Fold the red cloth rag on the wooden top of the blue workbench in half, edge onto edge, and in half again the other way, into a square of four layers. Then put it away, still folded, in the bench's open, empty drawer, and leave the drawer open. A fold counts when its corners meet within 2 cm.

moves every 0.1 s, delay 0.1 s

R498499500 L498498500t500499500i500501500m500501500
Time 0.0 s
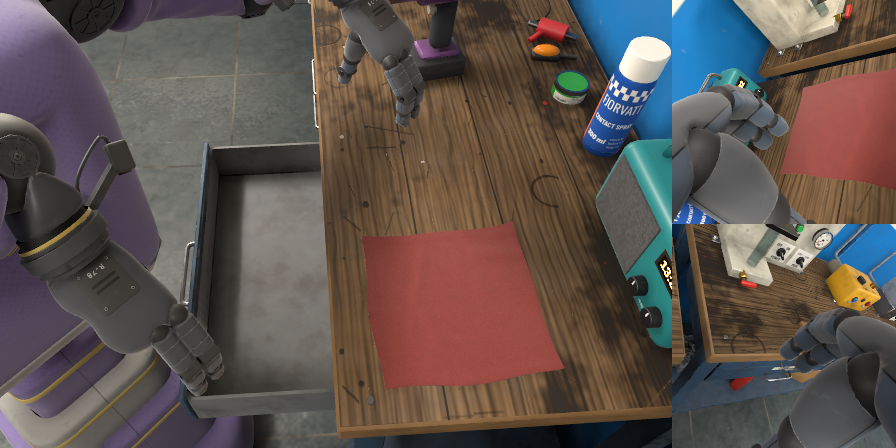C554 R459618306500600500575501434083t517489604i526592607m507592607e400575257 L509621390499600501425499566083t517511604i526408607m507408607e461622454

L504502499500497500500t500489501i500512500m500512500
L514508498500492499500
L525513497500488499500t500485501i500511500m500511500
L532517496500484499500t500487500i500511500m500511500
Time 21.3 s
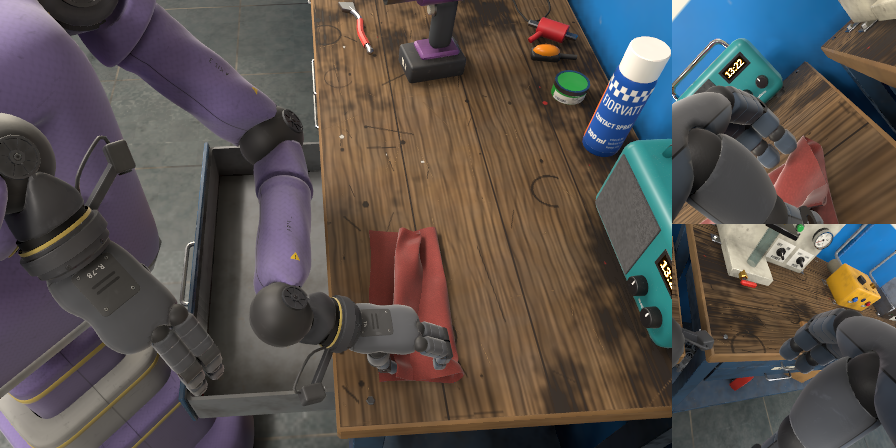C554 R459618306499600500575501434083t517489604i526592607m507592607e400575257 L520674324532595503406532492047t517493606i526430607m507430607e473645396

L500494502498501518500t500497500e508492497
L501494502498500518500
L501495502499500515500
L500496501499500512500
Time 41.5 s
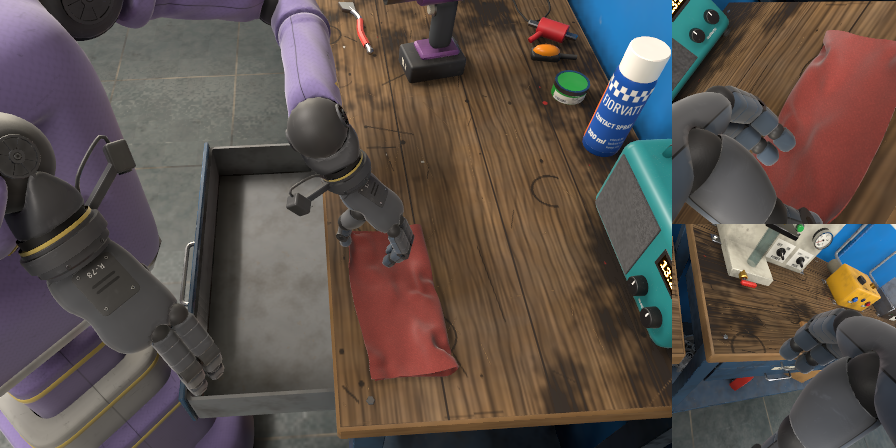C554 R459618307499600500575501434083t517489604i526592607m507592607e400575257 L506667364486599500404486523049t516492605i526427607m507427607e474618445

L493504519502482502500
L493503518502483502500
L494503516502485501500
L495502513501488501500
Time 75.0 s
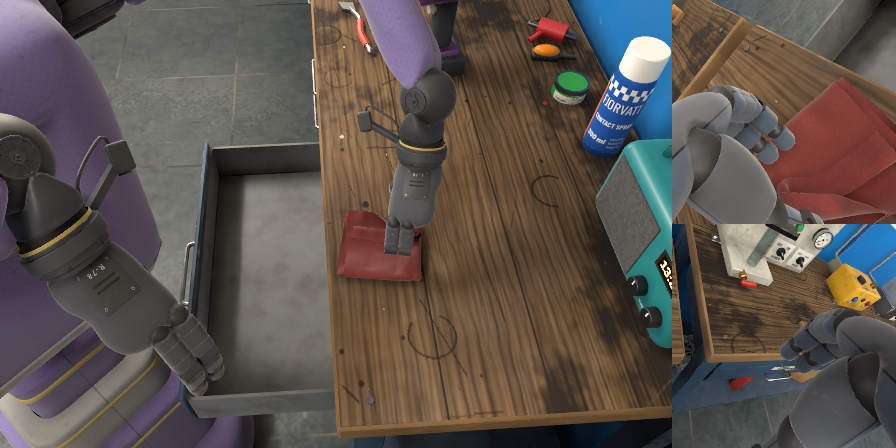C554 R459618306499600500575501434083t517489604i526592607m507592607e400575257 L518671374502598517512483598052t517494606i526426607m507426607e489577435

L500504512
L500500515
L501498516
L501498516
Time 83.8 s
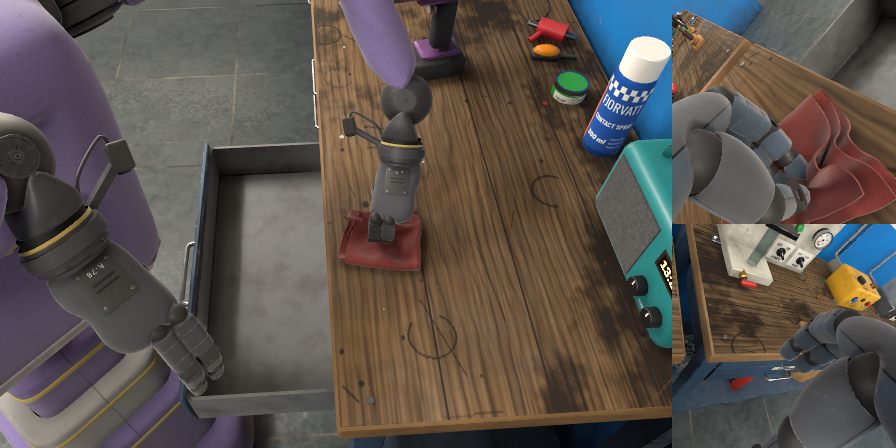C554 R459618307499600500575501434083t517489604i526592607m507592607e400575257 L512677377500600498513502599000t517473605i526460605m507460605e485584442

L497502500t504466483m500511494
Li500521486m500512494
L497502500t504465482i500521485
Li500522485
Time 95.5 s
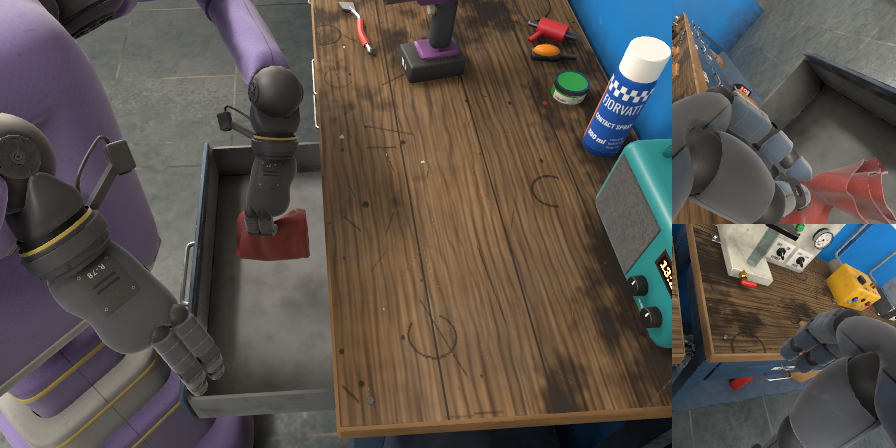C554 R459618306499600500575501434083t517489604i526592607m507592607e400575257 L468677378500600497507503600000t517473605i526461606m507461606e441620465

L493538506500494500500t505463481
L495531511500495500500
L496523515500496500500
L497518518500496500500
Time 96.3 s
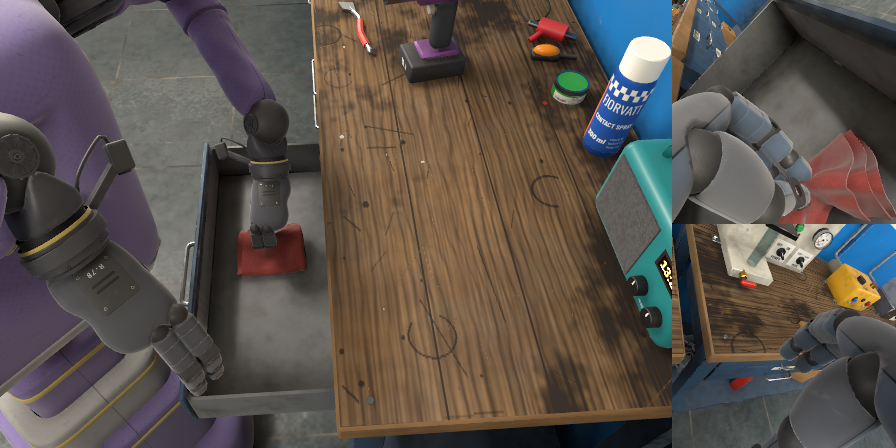C554 R459618306499600500575501434083t517489604i526592607m507592607e400575257 L465701391500600497494503600000t517473606i526461606m507461606e428624466

L498514510
L499514505
L499514502
L499514500
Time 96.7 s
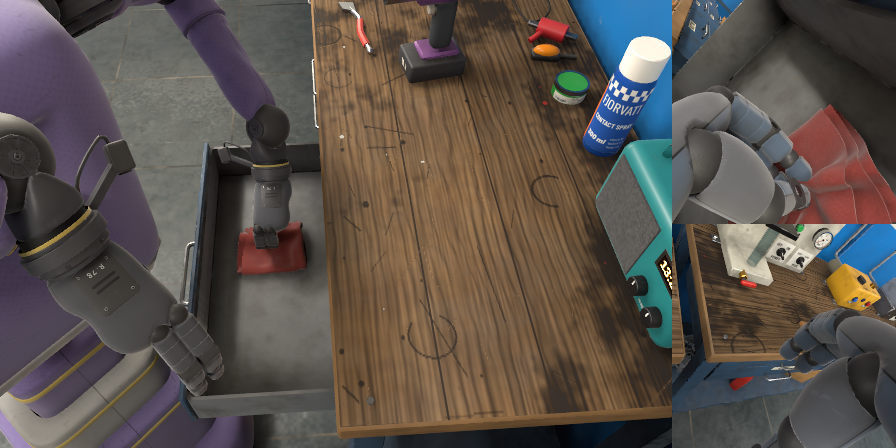C554 R459618306499600500575501434083t517489604i526592607m507592607e400575257 L465707394500600497493503600000t517473606i526461606m507461606e428624466

L499513500
L499508500
hold
hold
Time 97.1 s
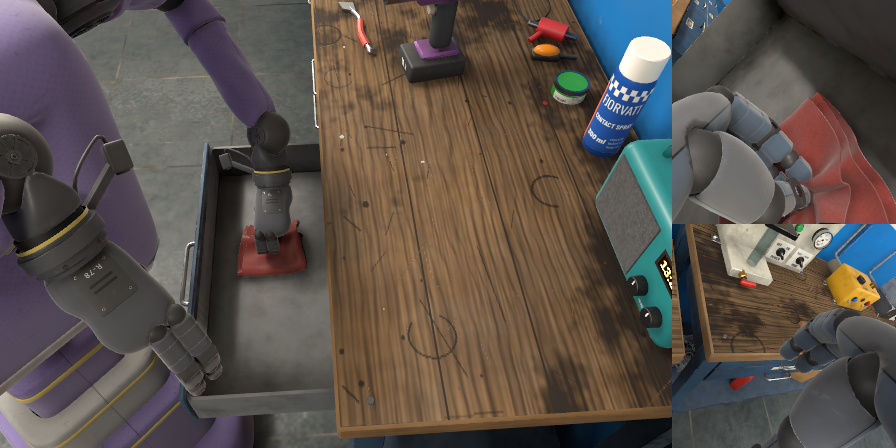C554 R458618306499600500575501434083t517489604i526592607m507592607e400575257 L465710394501600497493503600000t517473606i526461606m507461606e428627464

hold
L498503502t505463482i500521485m500511493
L498499502t503473488i500511491m500503496
L499498501t501494498i500491499m500488500
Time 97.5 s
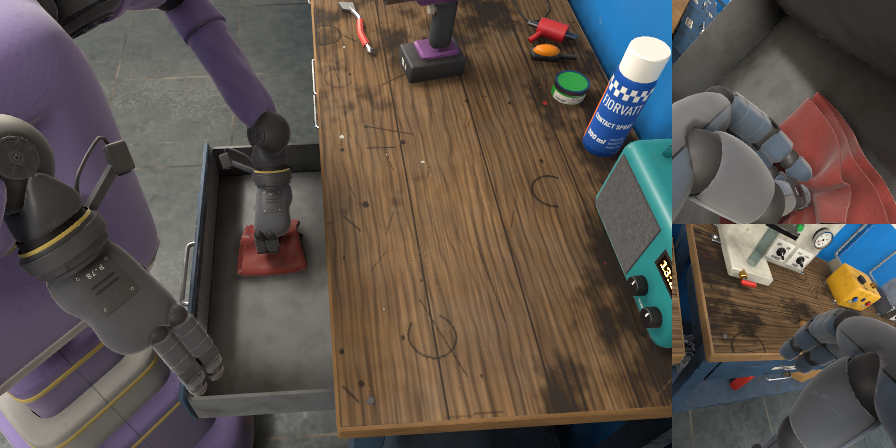C554 R459618306499600500575501434083t517489604i526592607m507592607e400575257 L465710394500600497493503600000t517473606i526460606m507460606e428626465

Lt500511500i500477501m500478501
Lt500515501i500476501m500480501
Lt499515501i500481500m500481500
Lt500506500i500488499m500488499
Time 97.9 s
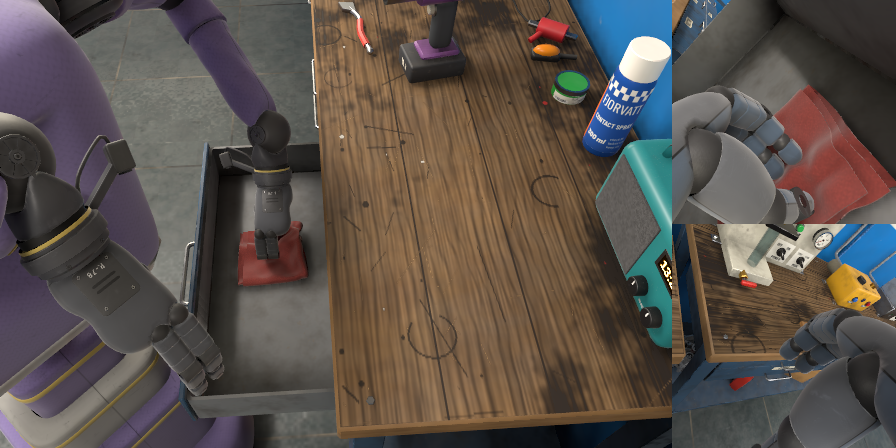C554 R459618307499600500575501434083t517489604i526592607m507592607e400575257 L465710394500600497493503600026t517481606i526439607m507439607e428626465

Lt500502500m500496500
Li500501500m500501500
L499497500i500503501m500504501
L498490500t500496499i500500501m500499500
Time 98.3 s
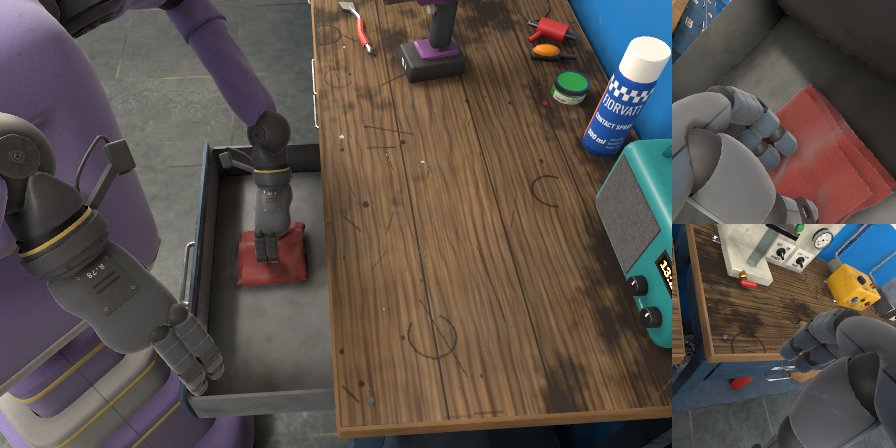C554 R459618306499600500575501434083t517489604i526592607m507592607e400575257 L465710394500600497493503600036t517485606i526433606m507433606e428626465

L498481500t500490499i500503500m500501500
L498475500t500501500i500501500m500501500
L499473500i500502500m500502500
L499474500t500505500
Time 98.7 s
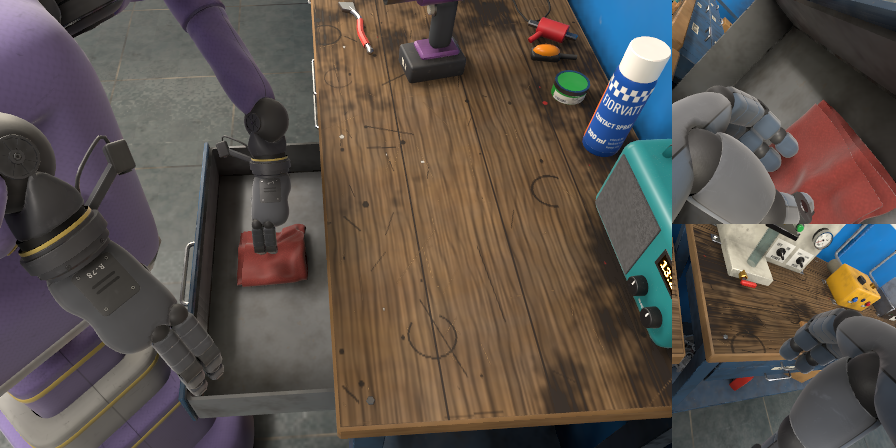C554 R459618306499600500575501434083t517489604i526592607m507592607e400575257 L465700394500600497493503600032t517482606i526435607m507435607e428621468

L499476500t500502500
L498485500
hold
hold
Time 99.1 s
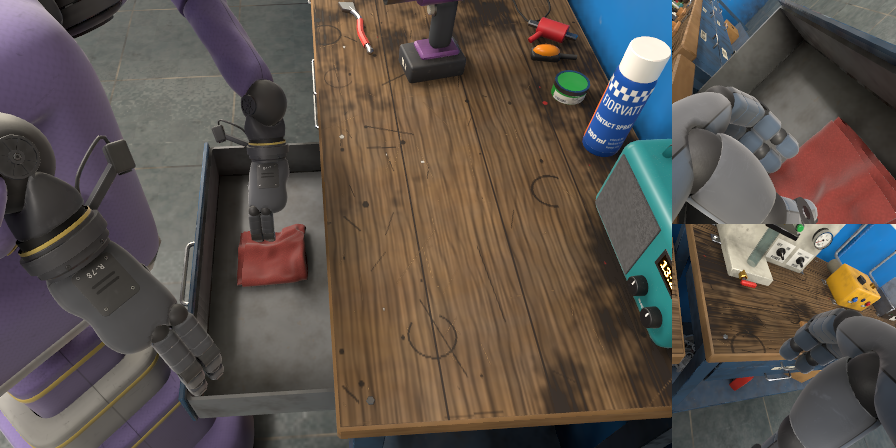C554 R459618306499600500575501434083t517489604i526592607m507592607e400575257 L465694394500600497493503600034t517484605i526435607m507435607e427617469

hold
hold
L499498501
L500499501
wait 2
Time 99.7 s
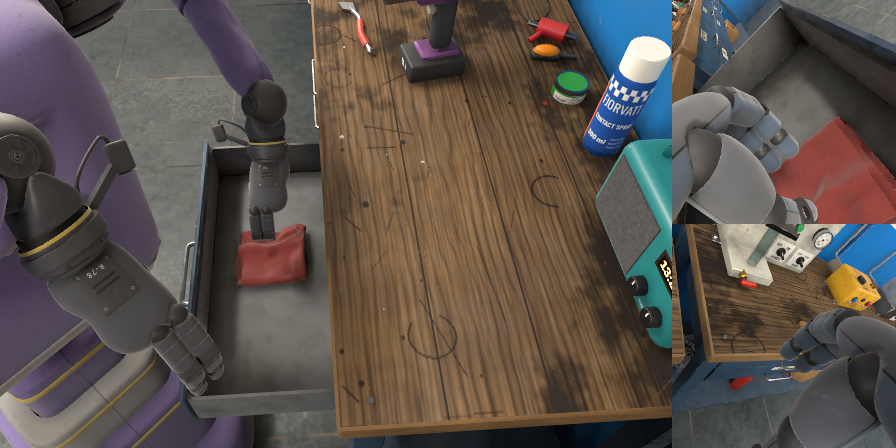C554 R459618306499600500575501434083t517489604i526592607m507592607e400575257 L465694394500600497493503600034t517484605i526435607m507435607e427617469

hold
L498487507498500500500e484500501
L497476514497500500500e467500502
L496470520496500499500e460499500
L497469524494500499500e458500497
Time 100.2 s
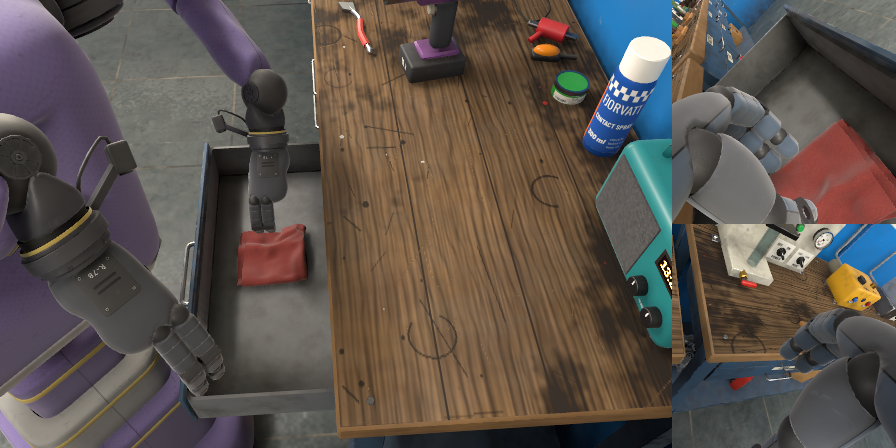C554 R459618306499600500575501434083t517489604i526592607m507592607e400575257 L465689397500600495493505600034t517484605i526435607m507435607e420617470

L497474532493500500500e455508490
L496480540493500500500e456515484
L496485545492500499500e463521479
L496489547492501499500e474523479
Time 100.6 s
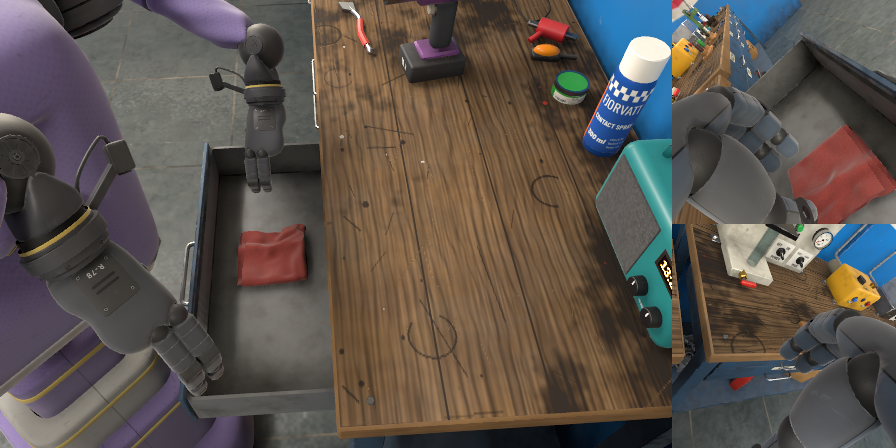C554 R459618306499600500575501434083t517489604i526592607m507592607e400575257 L464678413501599484493516598034t517484605i526435607m507435607e397622463

L496492547492501499500e486524480
L496493544492500500500e495522483
L496494536494500500500e502512492
L497495527496500500500e504502501
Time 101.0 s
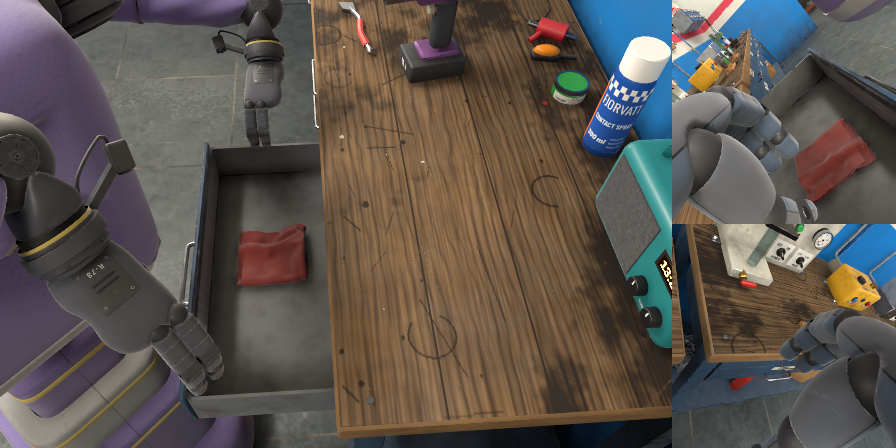C554 R459618307499600500575501434083t517489604i526592607m507592607e400575257 L462674432502596472493528596034t517484605i526435607m507435607e393630457

L499497514
L499498505
hold
hold
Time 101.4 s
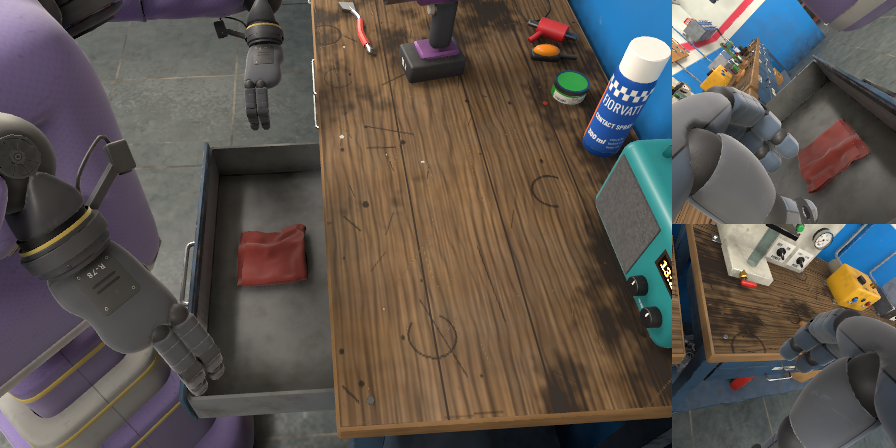C554 R459618306499600500575501434083t517489604i526592607m507592607e400575257 L462673437502595470493530595034t517484605i526435607m507435607e394629458

L500502487502500500500t500496500i500504500m500504500
L502504473504500500500t501491499i500506499
L503505461506500501500t500496500i500504500
L502507454507500501500t501489498i500508498m500504499
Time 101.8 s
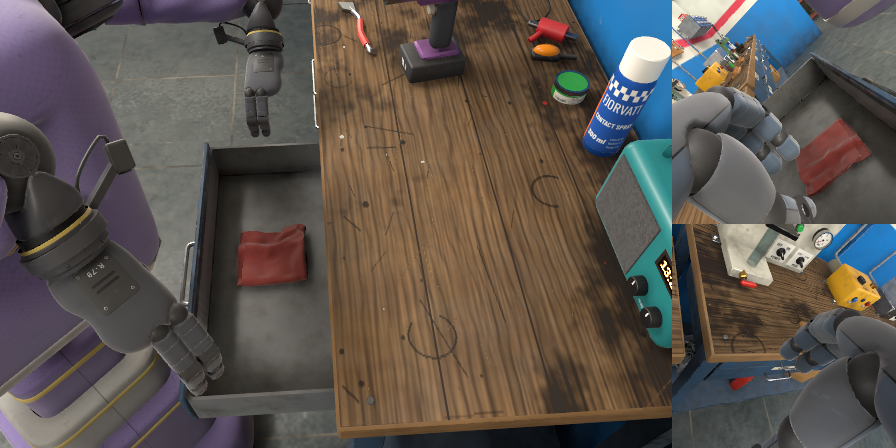C554 R459618306499600500575501434083t517489604i526592607m507592607e400575257 L463675430502597474493526596025t517479605i526439606m507439606e393631456

L502507451507500500500t500502500i500501500m500500501
L503508451507500500500i500499500m500499500
L503511453507500500500t499505501
L502515456507500500500
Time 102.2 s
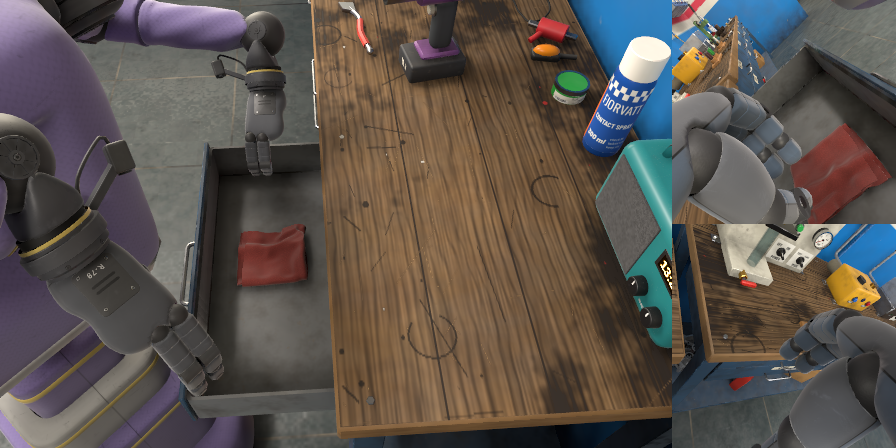C554 R459618306499600500575501434083t517489604i526592607m507592607e400575257 L464678412501599484493517598022t517478605i526441606m507441606e395635454

L502519459506500500500
L502522462505500500500e514522482
L501524465505500500500
L501524468505500500500
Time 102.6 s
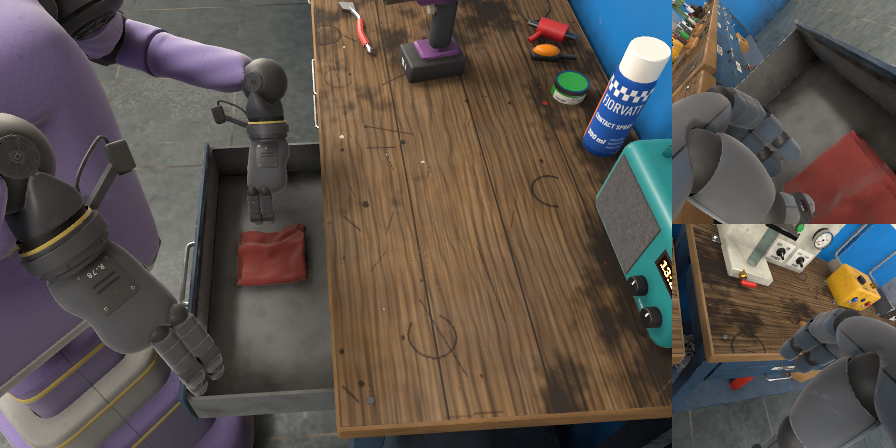C554 R459618306499600500575501434083t517489604i526592607m507592607e400575257 L466689392500600494493506600025t517480605i526440606m507440606e403645446

L500524476
L500524485501500500500
L499523491
L499521495
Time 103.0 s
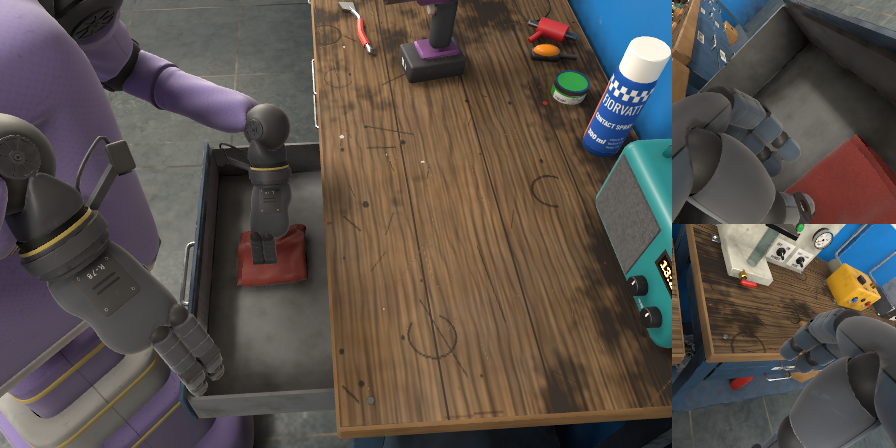C554 R459618306499600500575501434083t517489604i526592607m507592607e400575257 L466700383500600498493502600025t517480605i526439606m507439606e406650441

L499518497
L500515499
L499513500
L499512500
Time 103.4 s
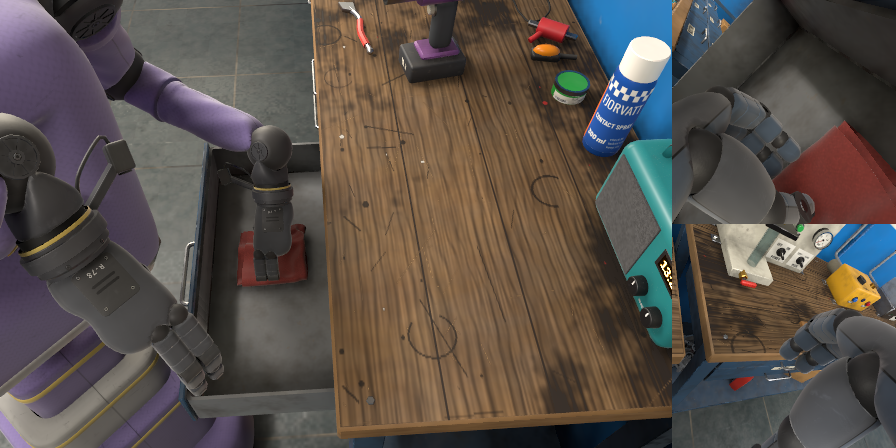C554 R459618306499600500575501434083t517489604i526592607m507592607e400575257 L467708382500600498493502600025t517480605i526439606m507439606e406652439

L499507500e499503494
L499502500
hold
Li500500501
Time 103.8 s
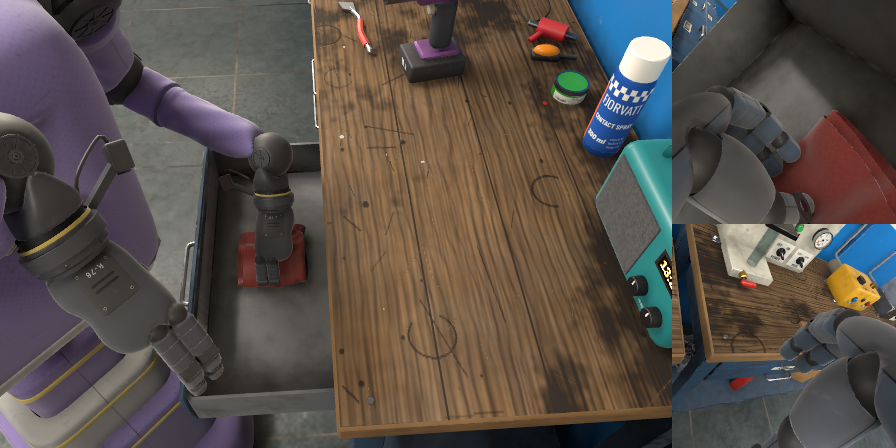C554 R458618306499600500575501434083t517489604i526592607m507592607e400575257 L466710382500600498493502600025t517480605i526440606m507440606e406652438

Lt500495500i500504500m500504500
L499502500
L499503500i500504500m500504500
Lt500496500i500504500m500504500
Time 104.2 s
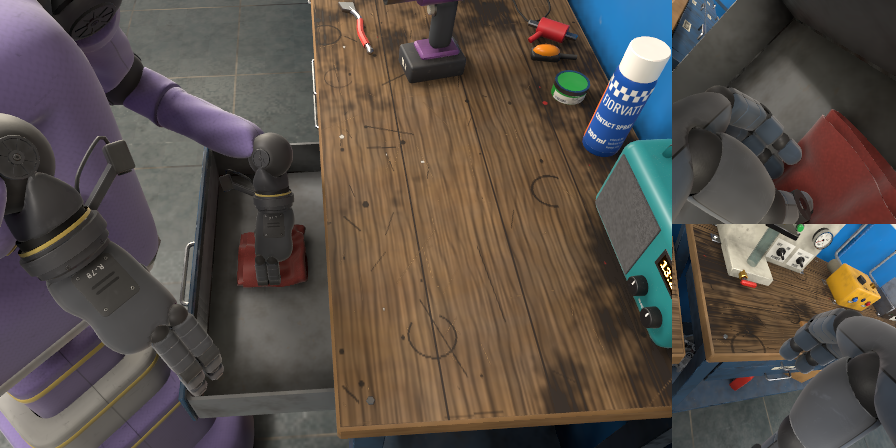C554 R459618306499600500575501434083t517489604i526592607m507592607e400575257 L467710382500600498493502600018t516477605i526443606m507443606e406652438

Li500504500m500504500
Lt500497500i500504500m500504500
L498502500t501496500i500504500m500504500
Li500504500m500504500
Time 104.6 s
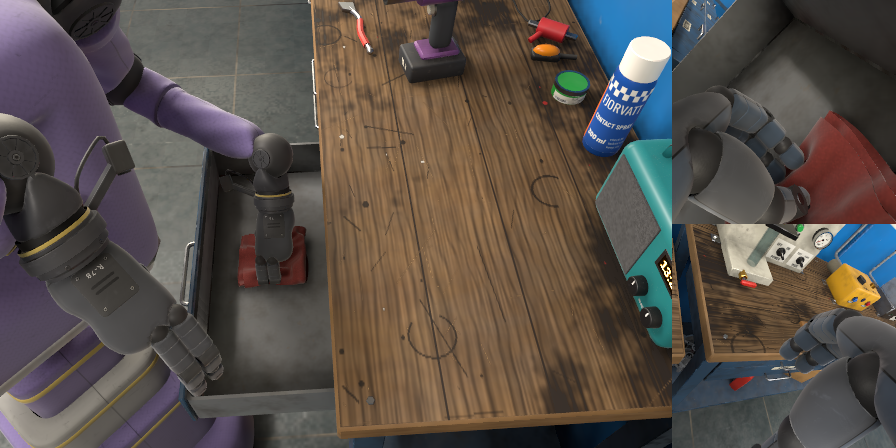C554 R459618306499600500575501434083t517489604i526592607m507592607e400575257 L467710382500600498493502600011t516474605i526448606m507448606e406652438

L498503499t501496500i500504500m500504500
Lt500496500i500504500m500504500
Lt500499500i500504500m500504500
Lt501500500i500505500m500505500
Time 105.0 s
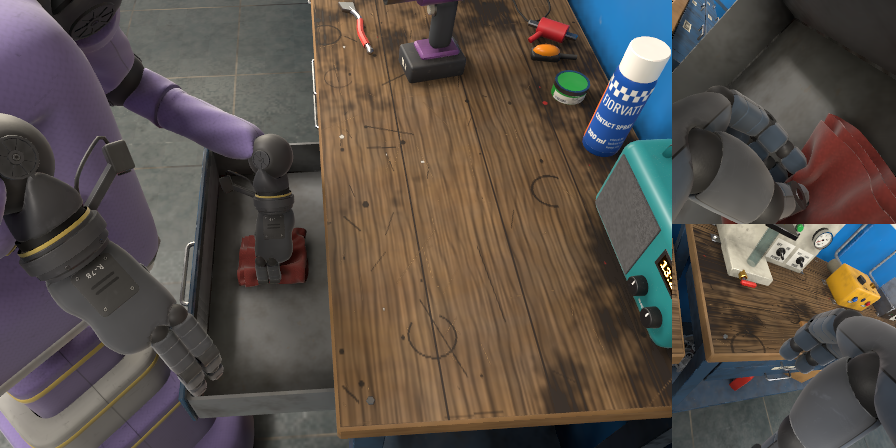C554 R458618306499600500575501434083t517489604i526592607m507592607e400575257 L467710381501600498493502600005t516472606i526452607m507452607e406652437

Li500505500m500505500
Li500505500m500505500
L498503502i500506500m500506500
Lt501489497i500506497m500504498
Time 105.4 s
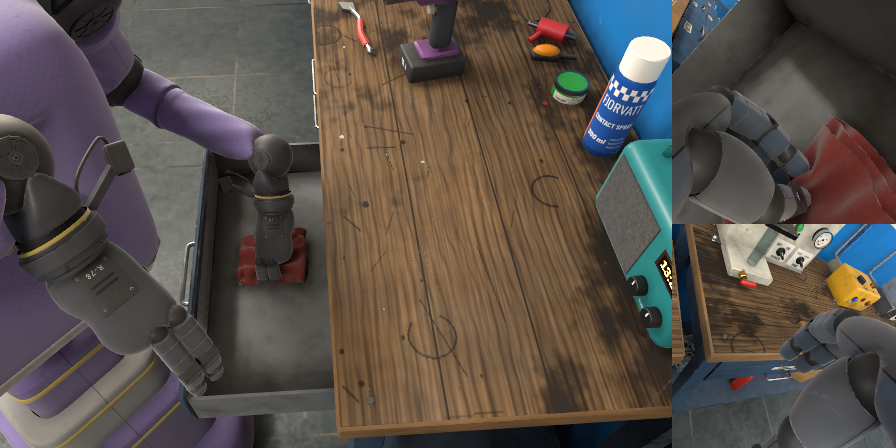C554 R459618306499600500575501434083t517489604i526592607m507592607e400575257 L467710381501600497493503600004t516475606i526455608m507455608e406652437

Lt503474491i500515491m500509495
Lt505462482i500522484m500513492
L498498502t506462480i500523484m500513492
L498491502
